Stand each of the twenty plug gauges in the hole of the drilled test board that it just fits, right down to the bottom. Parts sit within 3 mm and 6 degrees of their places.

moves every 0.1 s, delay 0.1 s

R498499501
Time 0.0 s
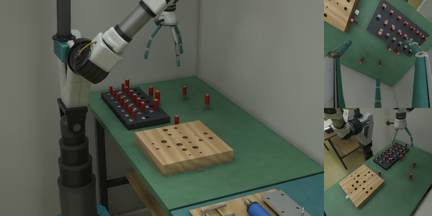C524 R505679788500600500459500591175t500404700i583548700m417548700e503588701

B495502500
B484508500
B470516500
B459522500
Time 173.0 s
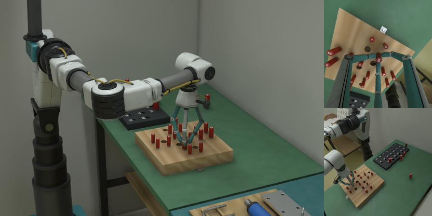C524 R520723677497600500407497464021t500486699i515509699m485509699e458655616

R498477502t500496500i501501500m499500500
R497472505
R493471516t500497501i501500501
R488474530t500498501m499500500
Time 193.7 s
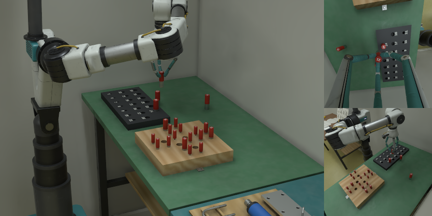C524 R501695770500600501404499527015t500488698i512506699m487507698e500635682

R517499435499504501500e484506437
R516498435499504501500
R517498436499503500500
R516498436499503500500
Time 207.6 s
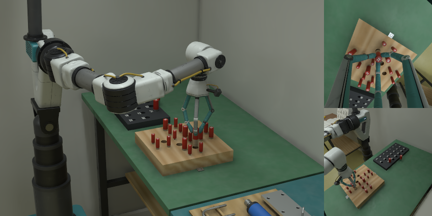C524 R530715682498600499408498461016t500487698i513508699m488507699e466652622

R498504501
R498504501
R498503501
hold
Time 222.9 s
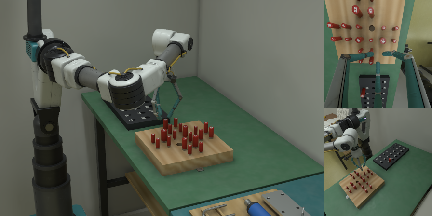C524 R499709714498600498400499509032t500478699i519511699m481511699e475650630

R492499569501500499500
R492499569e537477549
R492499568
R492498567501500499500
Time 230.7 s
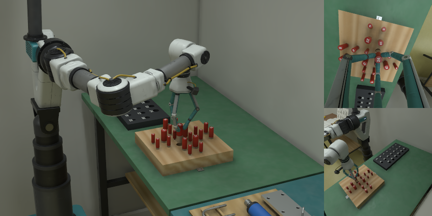C524 R515713687498600499400498491018t500486698i514508699m486508699e462653619

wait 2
R499500500
R499503500499500500500
R499505500
R499506501
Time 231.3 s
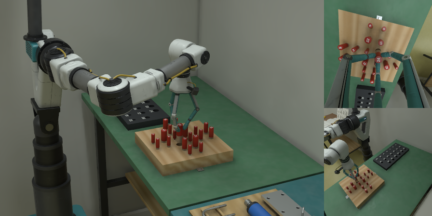C524 R515715687498600498400498491018t500486698i514508699m486508699e462653619

R499505501
R498504501
R498504501
R498503500
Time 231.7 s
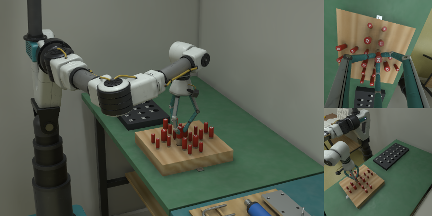C524 R515717687498600498400498491018t500486698i514508699m486508699e462653619

R499502500
hold
R499499501
Rt500514495i474488488
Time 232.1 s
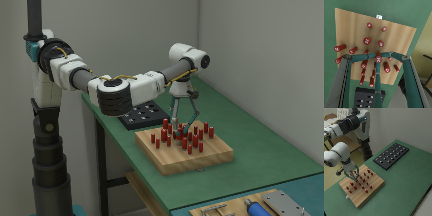C524 R515718687498600498400498491018t500486698i514508699m486508699e462654619

hold
hold
R498502501
R498505501
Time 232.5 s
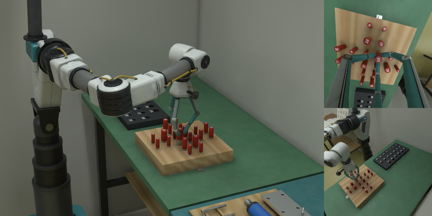C524 R515718687498600498400498491018t500486698i514508698m486508699e462654619

R498508500
R499508500
R499507501
R499505501
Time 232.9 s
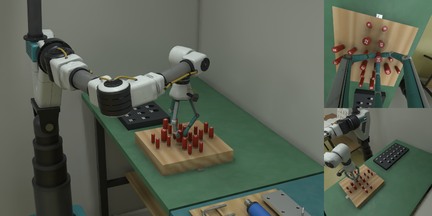C524 R515721687498600498400498491018t500486698i513508698m486508699e462654618

hold
R498500501
hold
hold
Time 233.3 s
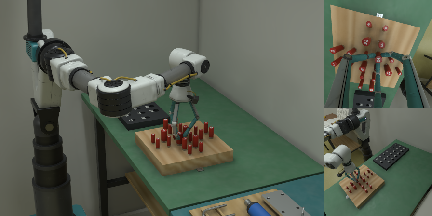C524 R515722687498600498400498491018t500486698i513508698m486508699e462654618

Rt500507498i486494495m513494495
Rt500501500i500500501m500500501
Rt500499500i501500500m499500500
Rt500498500i501501500m499501500
Rt500498499i501501499m499501499
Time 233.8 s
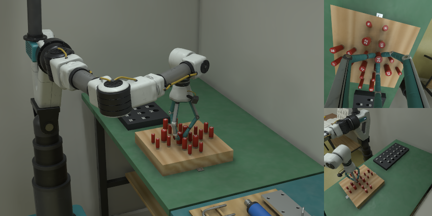C524 R515722687498600498400498491022t500484698i516509699m484508699e462654618

R499497500t500498500i502501500m498501500
R499493500t500498500i502501500m498501500
R499486500t500497501i502501500m498501500
R498473501501500499500t500496501i502501500m498502500
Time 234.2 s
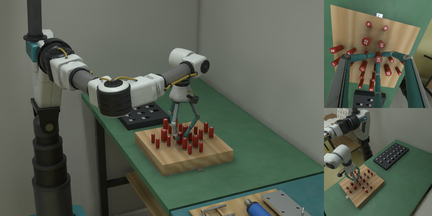C524 R515721687498600498400498491026t500482698i517510699m482510699e462654618

R498461501t500496501
R498449501501500499500t500497501i502501501m498501501
R499444500501500499500
R499446501
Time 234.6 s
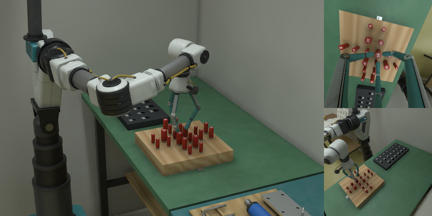C524 R515706687500600500400499491033t500477699i520511699m480511700e463652619

R498454500
R498466501500500500500
R498477501e500493502
R499487501
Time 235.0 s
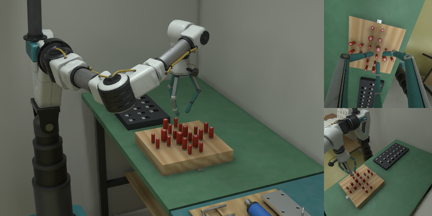C524 R515694687500600500400500491034t500477699i520512700m479511700e465650620

R498493500
hold
hold
hold
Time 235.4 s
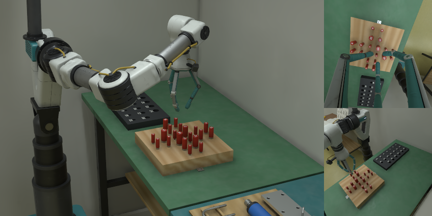C524 R515692687500600500400500491034t500477699i520512700m479511700e464649620

hold
hold
hold
hold
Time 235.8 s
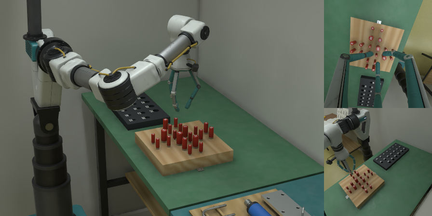C524 R515692687500600500400500491034t500477699i520512700m479511700e465649620

hold
hold
hold
hold
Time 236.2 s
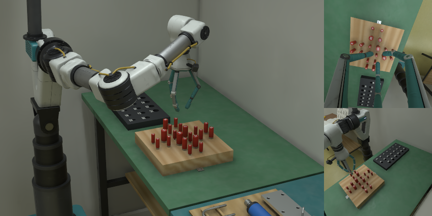C524 R515692687500600500400500491034t500477699i520512700m479511700e465649620

done
